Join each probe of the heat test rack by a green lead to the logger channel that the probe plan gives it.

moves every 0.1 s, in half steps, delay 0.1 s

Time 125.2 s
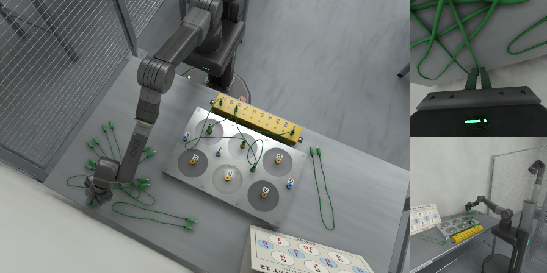C568 R388798301457583463565500424003e459709391

hold
R501498502
R501492502
R502482504
R505464506
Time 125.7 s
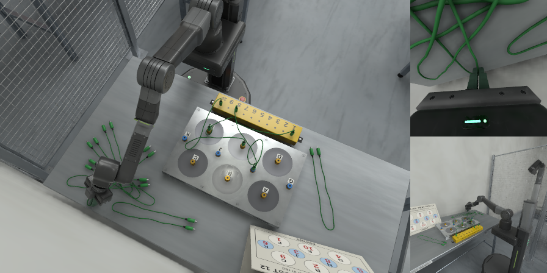C568 R388797301457583463565500424003e459708392

R509448511
R520428524
R530414537499500498500
R536408545496500495500
R539412548495500494500
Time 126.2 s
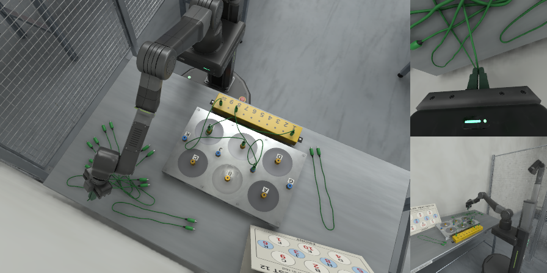C568 R392782305458582463565499424003e462692397

R538410546495500494500
R534408542496500491500
R529402535495498489500
R523398527493496490500
R517394519492496493500
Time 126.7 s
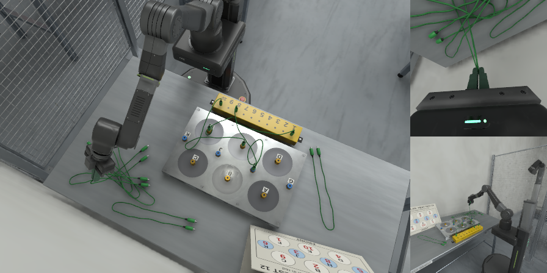C568 R402756317464583458565490425003e468667411

R515394513494496492500
R511394510494496492500
R507392506495496494500
R504392505
R504392505499498498500
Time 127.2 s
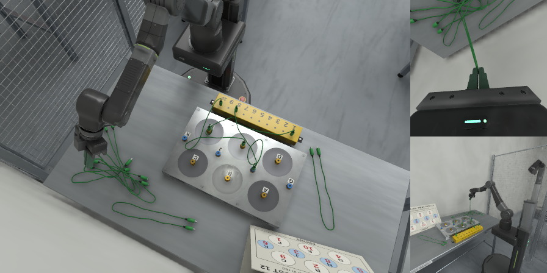C568 R406727320472583451567481428003e472654423

R503392503
R501394502
R501404502
R501416502
R501430502
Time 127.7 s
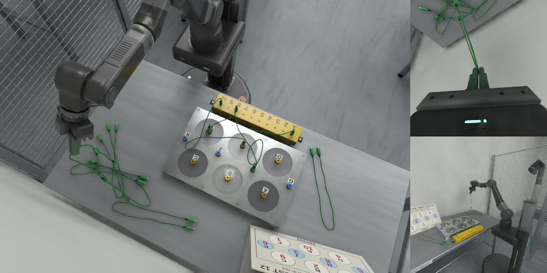C568 R406698320473583451567480429003e473651427

R501444502
R501458502
R501468502
R501478502
R501488502
